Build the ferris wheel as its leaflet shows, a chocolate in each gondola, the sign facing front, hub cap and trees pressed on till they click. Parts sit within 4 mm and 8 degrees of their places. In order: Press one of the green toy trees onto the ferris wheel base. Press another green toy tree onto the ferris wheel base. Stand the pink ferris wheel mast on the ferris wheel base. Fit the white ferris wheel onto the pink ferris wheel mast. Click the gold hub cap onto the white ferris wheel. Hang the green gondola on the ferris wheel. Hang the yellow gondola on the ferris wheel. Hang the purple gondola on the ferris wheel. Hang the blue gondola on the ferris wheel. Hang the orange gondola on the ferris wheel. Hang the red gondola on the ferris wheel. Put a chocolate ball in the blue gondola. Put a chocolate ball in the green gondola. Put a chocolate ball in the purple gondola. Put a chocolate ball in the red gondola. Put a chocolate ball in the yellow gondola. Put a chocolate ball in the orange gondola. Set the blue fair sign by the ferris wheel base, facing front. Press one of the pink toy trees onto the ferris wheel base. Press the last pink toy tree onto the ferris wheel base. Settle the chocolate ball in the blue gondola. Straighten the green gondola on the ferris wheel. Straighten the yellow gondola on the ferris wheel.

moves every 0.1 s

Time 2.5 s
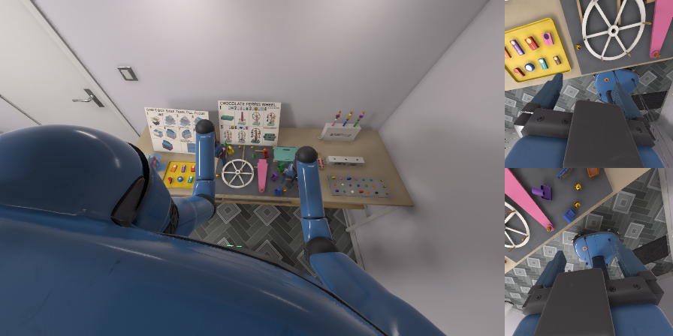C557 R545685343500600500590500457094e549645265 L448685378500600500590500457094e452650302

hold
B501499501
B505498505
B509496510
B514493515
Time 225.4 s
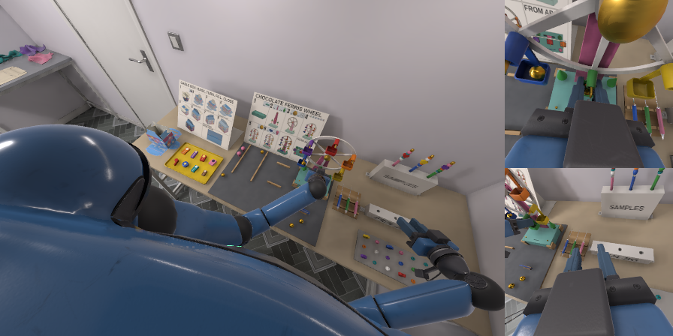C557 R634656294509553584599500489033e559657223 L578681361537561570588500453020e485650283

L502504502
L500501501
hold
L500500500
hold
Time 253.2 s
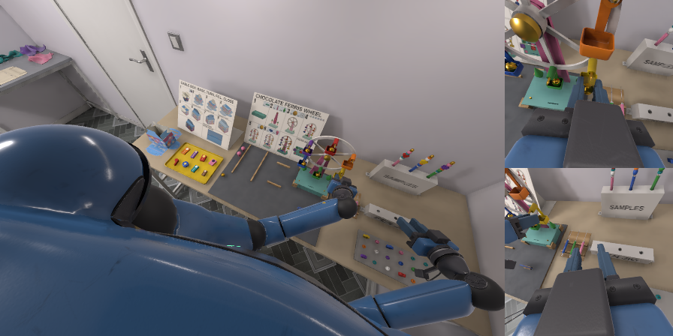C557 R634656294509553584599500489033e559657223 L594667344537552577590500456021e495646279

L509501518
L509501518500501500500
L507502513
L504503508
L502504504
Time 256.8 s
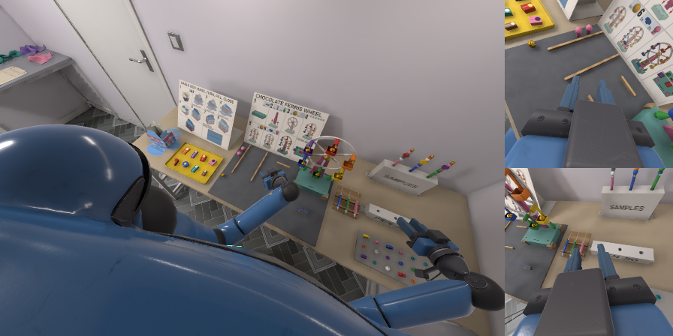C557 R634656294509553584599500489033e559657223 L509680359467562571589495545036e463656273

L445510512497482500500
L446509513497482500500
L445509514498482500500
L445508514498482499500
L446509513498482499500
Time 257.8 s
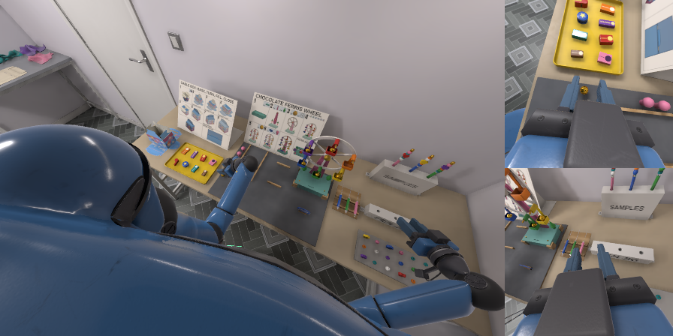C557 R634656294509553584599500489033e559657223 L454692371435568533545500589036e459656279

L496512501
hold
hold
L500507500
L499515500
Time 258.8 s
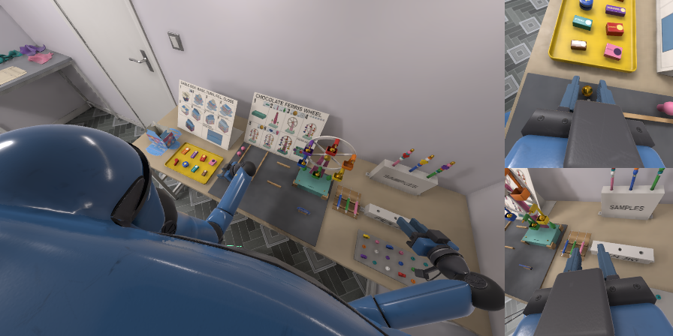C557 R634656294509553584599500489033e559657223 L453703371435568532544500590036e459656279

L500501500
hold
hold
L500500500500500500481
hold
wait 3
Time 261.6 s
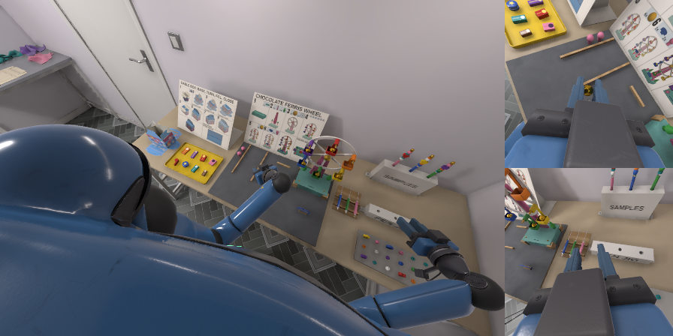C557 R634656294509553584599500489033e559657223 L505675360468566568590498544020e461656273

L551479489501519500500
L550480489500519500500
L551480488500518500500
L552479487501518500500
L553479487501519500500
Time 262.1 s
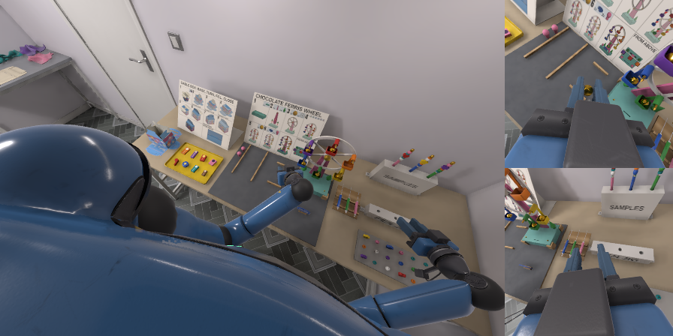C557 R634656294509553584599500489033e559657223 L533663353493565576599498510020e470655275

L554480488501519500500
L552481489501519500500
L550481488501518500500
L550480486501518499500
L551479486501519499500
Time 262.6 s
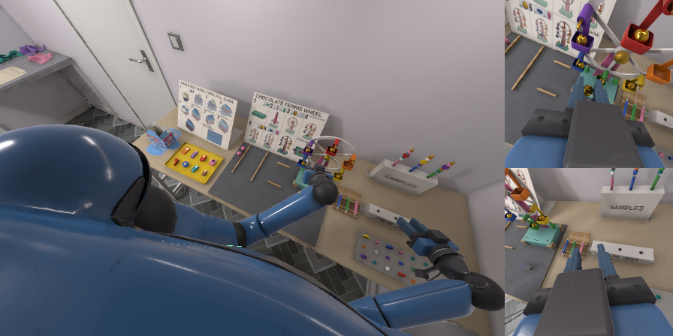C557 R634656294509553584599500489033e559657223 L562652346521563575597499475020e482652278

L551480487501519500500
L552481487501518500500
L550481487501518500500
L546482489500517500500
L535489501500512500500
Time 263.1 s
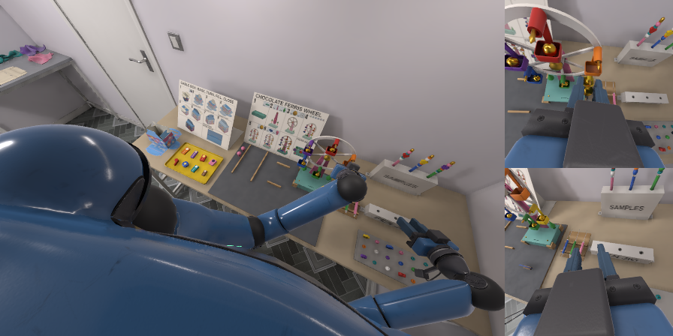C557 R634656294509553584599500489033e559657223 L590642340544563565583500444020e496645281

L523497512500506500500
L511500510
L502500504
hold
hold
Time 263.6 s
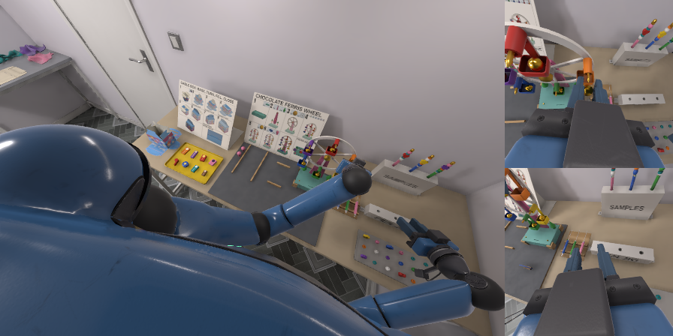C557 R634656294509553584599500489033e559657223 L594642343546563563581500442020e500642283

hold
hold
hold
L499500500
hold
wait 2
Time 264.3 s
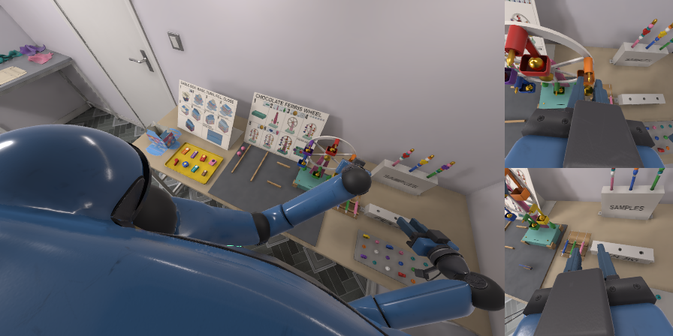C557 R634656294509553584599500489033e559657223 L594642343545563563581500442020e500643283

L502502506
L505504513
L508504515
L508503513
L506502510
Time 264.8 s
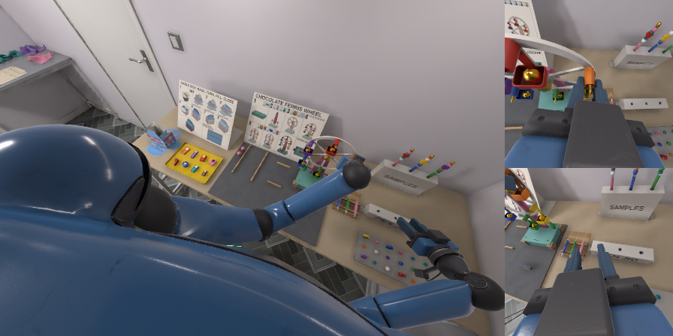C557 R634656294509553584599500489033e559657223 L597644349545563563581500442020e502640286

L504502507
L502503504
L501503502
L500502500
hold
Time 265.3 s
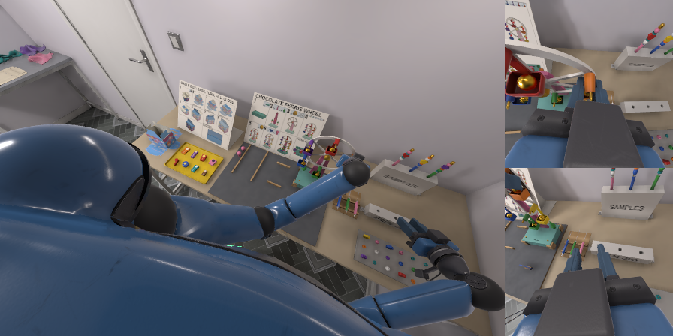C557 R634656294509553584599500489033e559657223 L598646352545563563581500442020e503640287

hold
L500500500500500500515
L500500500500500500508
hold
hold
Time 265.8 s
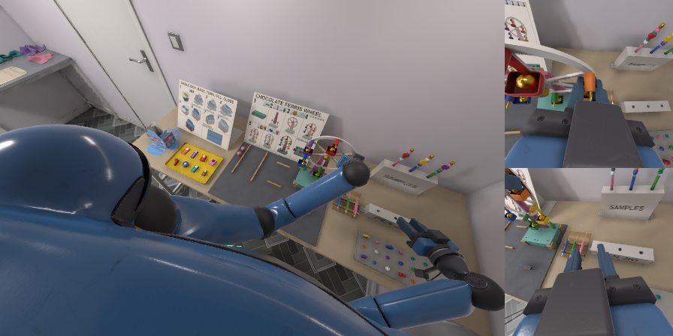C557 R634656294509553584599500489033e559657223 L598646352545563563581500442020e503640287

hold
hold
hold
L499497500
L497495498
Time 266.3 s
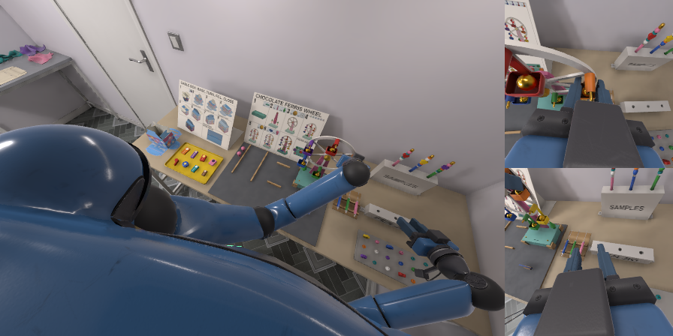C557 R634656294509553584599500489033e559657223 L598645352545563563581500442028e503640287

L492494487
L488493476
L486492473
L486492475
L491496485
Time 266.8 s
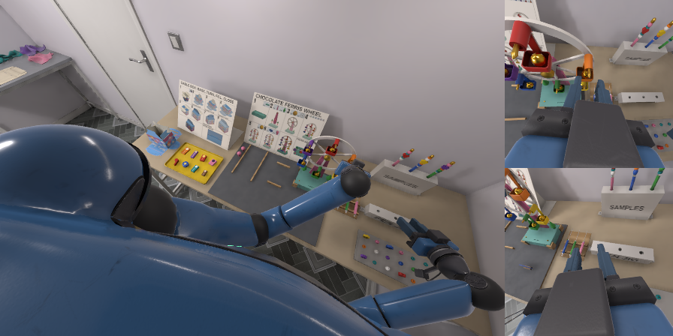C557 R634656294509553584599500489033e559657223 L592641340546562563581500442028e499644282

L498499496
L500500500500500500500
hold
L498503499499500500540
L487517493495498503540
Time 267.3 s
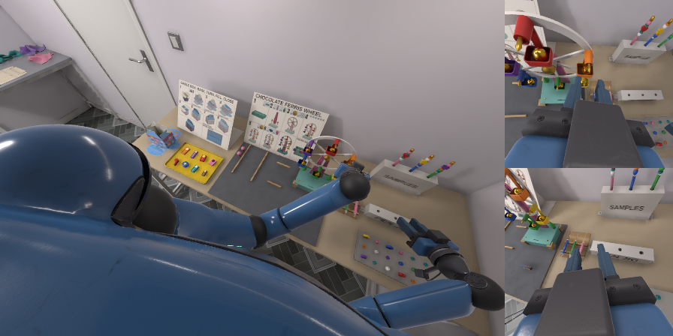C557 R634657294509553584599500489033e559657223 L591642339546563563581499442028e498644281

L475533486490496506540
L471541483488496507540
L470542482488496508533
L472543482488496508500
L474544482488496508500
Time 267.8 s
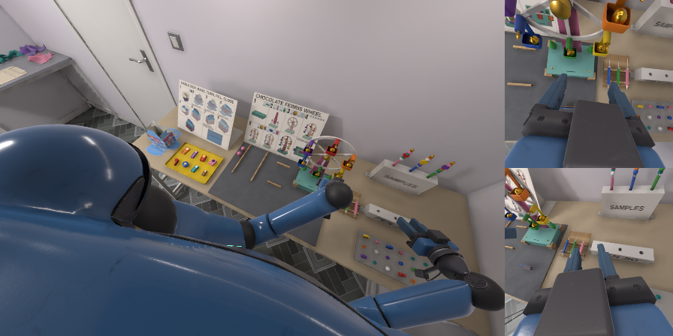C557 R634656294509553584599500489033e559657223 L576663330532580551586499448080e488650278

L472543483487496508500
L470541484487496507500
L470540484489496507500
L474538485490497507500
L484534491493498504500
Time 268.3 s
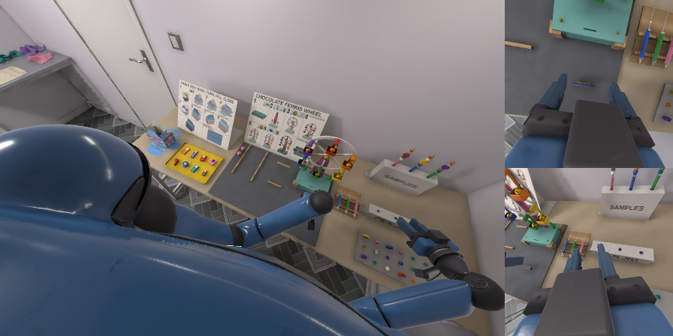C557 R634656294509553584599500489033e559657223 L561687321517593533589500455080e478653276

L494528497497499502500
L499516499
hold
hold
hold
hold
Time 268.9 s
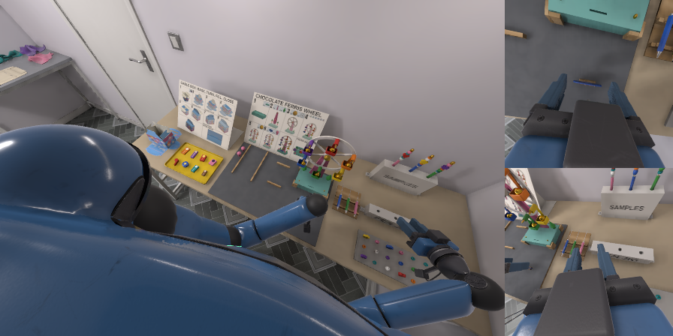C557 R634656294509553584599500489033e559657223 L559694320515594531590500456080e476654275

hold
L501508501
L502515502499501500500
L501516502
L501513501
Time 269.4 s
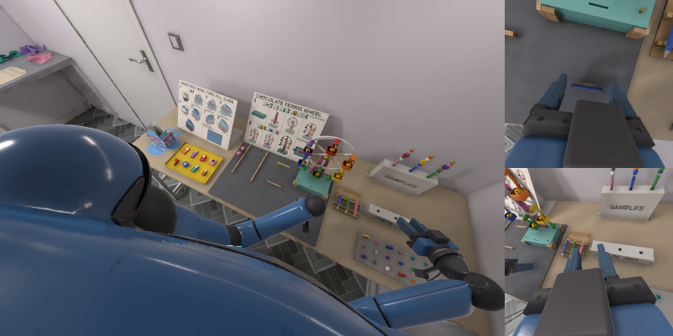C557 R634656294509553584599500489033e559657223 L559700321515594530589500455080e476654275

L500511500
L500508500
L499505500
hold
L500500500
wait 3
L500499500500500500478
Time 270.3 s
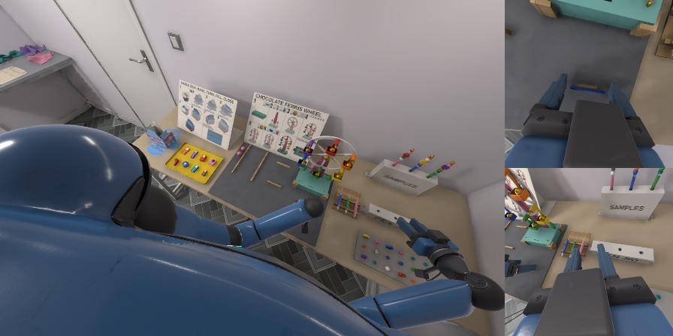C557 R634656294509553584599500489033e559657223 L560703321515594530589500455080e476654275

hold
hold
hold
hold
hold
L500497500
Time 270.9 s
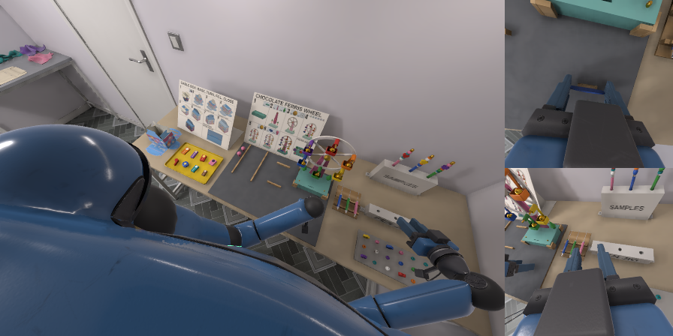C557 R634656294509553584599500489033e559657223 L560703321515594530589500455063e476654275

L500492500500500500492
L500484500
L500477499
L500480499
L500490499
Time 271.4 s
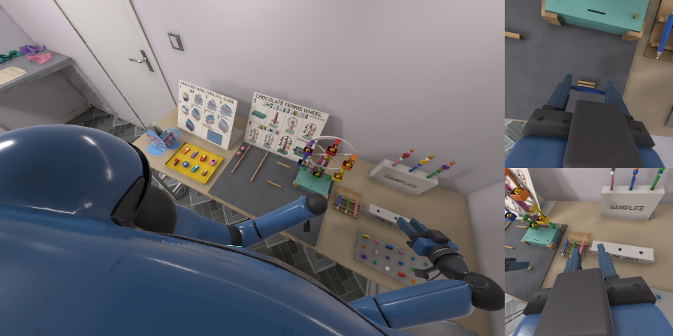C557 R634656294509553584599500489033e559657223 L560695320515594530589500455063e477654276

hold
hold
hold
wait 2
L509497518501501500500
L517494537502501499500
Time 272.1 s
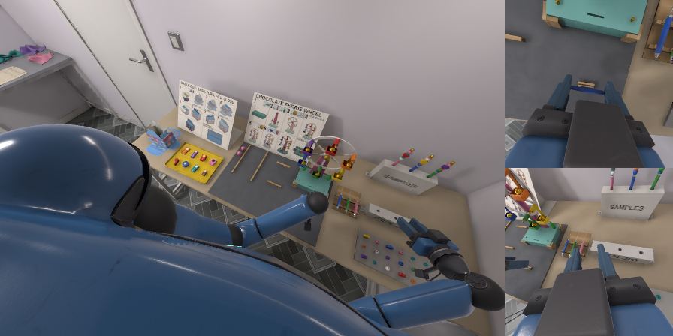C557 R634656294509553584599500489033e559657223 L561694324515594530589500454063e479653277

L519492543502500499500
L518491541503500499500
L518492540503500498500
L517495537503500498500
L512503526
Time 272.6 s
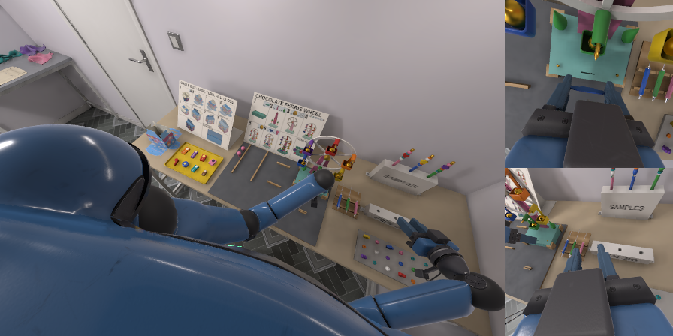C557 R634656294509553584599500489033e559657223 L571690346518592534589500454063e491646288

L506511514
L502509506
hold
hold
hold
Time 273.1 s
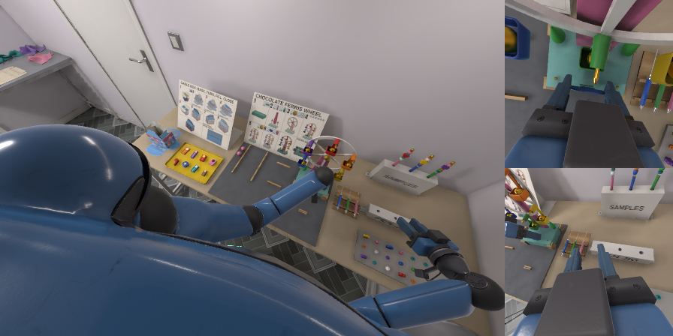C557 R634656294509553584599500489033e559657223 L573693350518592535589500454063e493645290

hold
hold
L501501500
L501503501
L501503501
L500502501
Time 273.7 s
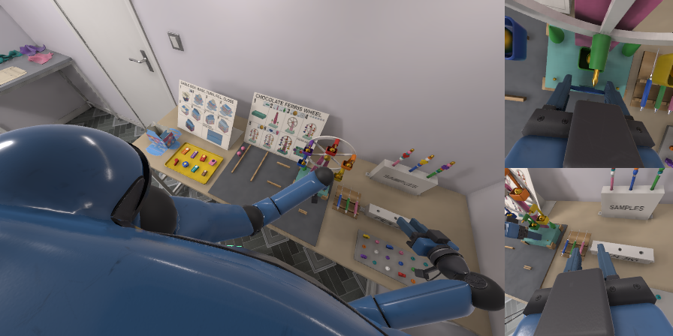C557 R634656294509553584599500489033e559657223 L573694351518592535589500454063e494644290

L499501501
hold
L500500500
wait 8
L499501500
L499502500
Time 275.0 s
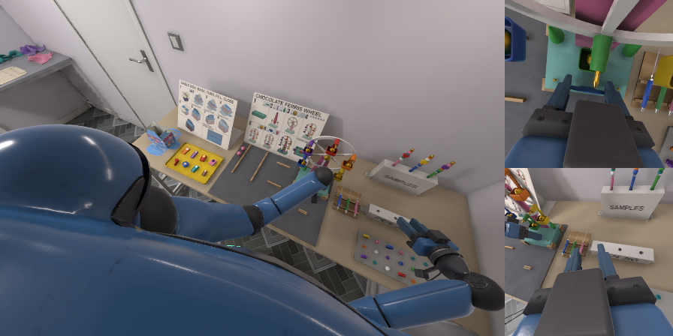C557 R634656294509553584599500489033e559657223 L573695351518592535589500454063e494644290

L499502500
hold
L500500500
hold
L500500500
L500501500
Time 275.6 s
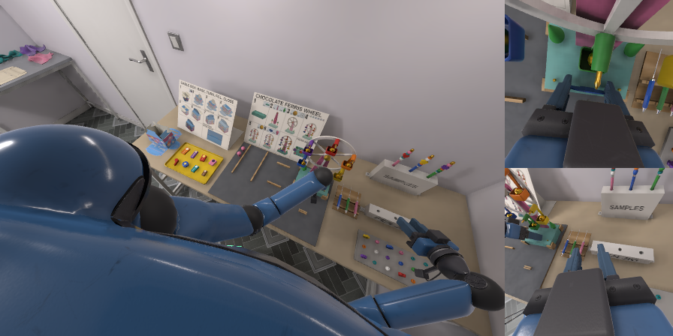C557 R634656294509553584599500489033e559657223 L573696351518592535589500454063e493644290

L499503500
L499504500
L499504500
hold
hold
L500501500500500500517
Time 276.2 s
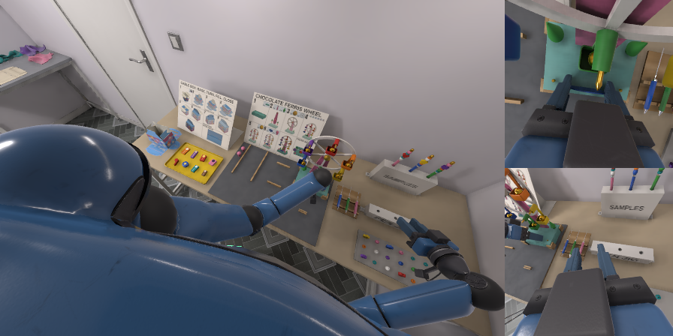C557 R634656294509553584599500489033e559657223 L573697351518592535589500454063e493645290

hold
hold
hold
L500500500
hold
L499498499
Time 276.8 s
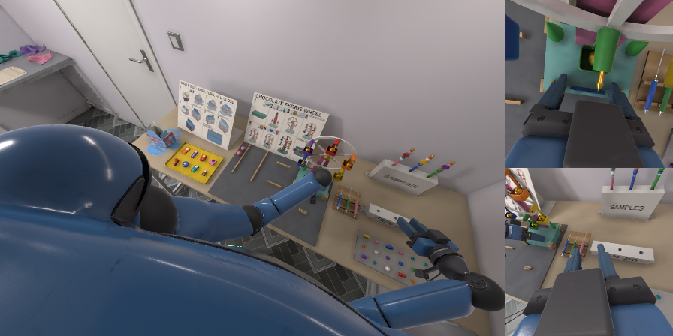C557 R634656294509553584599500489033e559657223 L573697351518592535589500454080e493645290

L496487495500501500500
L490477493
L477480503501504500500
L466488516501507500500
L461494525501508499500
